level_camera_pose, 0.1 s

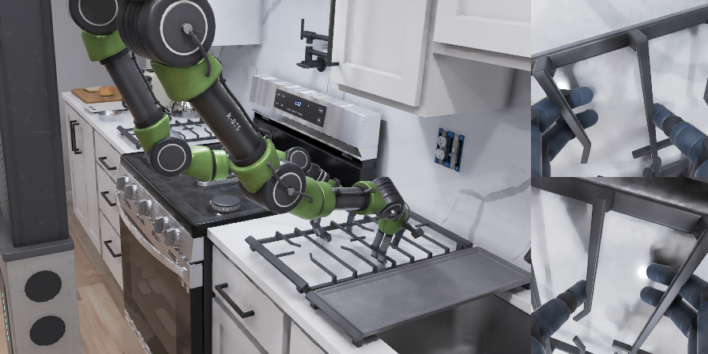R 341 693 1398, 2 95 31, -66 24 -71, 46, tips 0 -34 145, 12 33 145, -12 26 145. L 217 691 1495, 27 95 -14, 95 -24 19, 47, tips 0 35 145, 12 -32 145, -12 -27 145. Base. Camera 725, 1 34 94, 100 -3 0
R585673600502595531434524429046t500500500i500500500m500500500 L554673624527595486595476519047t500500500i500500500m500500500 B500500500

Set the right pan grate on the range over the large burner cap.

R577666595502595531435525428031t500526492i500481497m500487497 L546666619527595486595475517032t500474492i500519496m500514496
